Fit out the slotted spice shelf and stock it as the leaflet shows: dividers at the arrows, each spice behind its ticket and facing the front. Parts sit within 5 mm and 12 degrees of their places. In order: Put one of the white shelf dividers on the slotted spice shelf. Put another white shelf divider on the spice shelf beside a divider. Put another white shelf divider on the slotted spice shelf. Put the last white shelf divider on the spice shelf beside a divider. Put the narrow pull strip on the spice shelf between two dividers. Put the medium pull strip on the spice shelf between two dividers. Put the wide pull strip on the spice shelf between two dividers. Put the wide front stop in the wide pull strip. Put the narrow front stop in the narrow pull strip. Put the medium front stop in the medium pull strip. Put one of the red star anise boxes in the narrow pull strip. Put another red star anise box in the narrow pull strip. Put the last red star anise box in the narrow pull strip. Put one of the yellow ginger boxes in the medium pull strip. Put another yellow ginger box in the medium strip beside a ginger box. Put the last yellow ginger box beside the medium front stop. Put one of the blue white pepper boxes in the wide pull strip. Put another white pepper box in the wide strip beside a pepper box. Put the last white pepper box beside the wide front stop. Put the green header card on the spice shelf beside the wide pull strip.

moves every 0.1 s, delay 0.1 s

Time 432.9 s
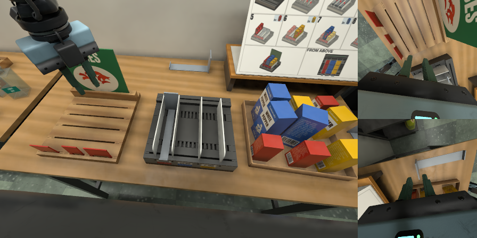C554 R655580321500600500490500400026e643530244 L447562323501600498570501571027e382510284

hold
hold
R500505500
R500511500500500500503
R500518499
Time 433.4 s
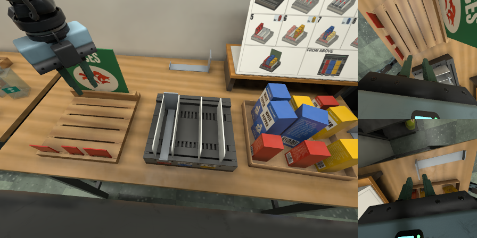C554 R655580321500600500490500400026e643531244 L446562323500600498571501571027e381511283

R501522499500500500495
R501524499
R501523500
R500518499500500500505
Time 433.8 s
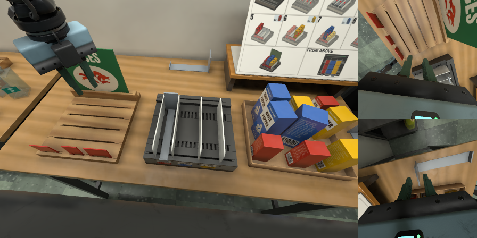C554 R655589320500600500491500400029e643533244 L446562323500600498570501571027e381511283

R500512499
R500506500
hold
hold
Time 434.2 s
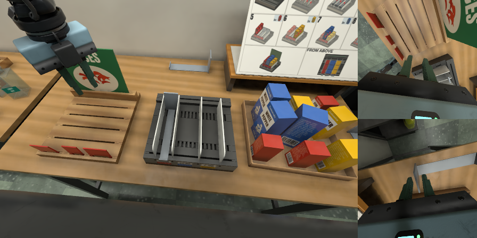C554 R655595320500600500491500400024e643535244 L446562323500600498570501571027e381511283

R500500500500500500476
hold
hold
hold
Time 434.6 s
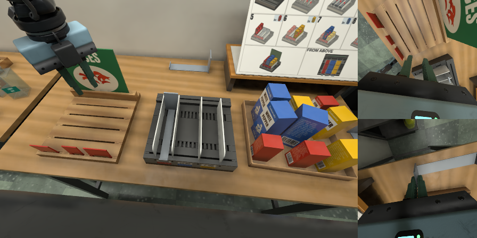C554 R655595320500600500491500400003e643535244 L446562323500600498570501571027e381511283

hold
hold
R500495500
R500488500
R499479500e500491499
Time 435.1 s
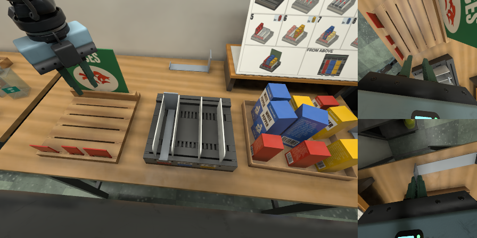C554 R655594320500600500491500400003e643535244 L446562323500600498570501571027e381511283

R499472500
R499464500
R498458500
R498453501
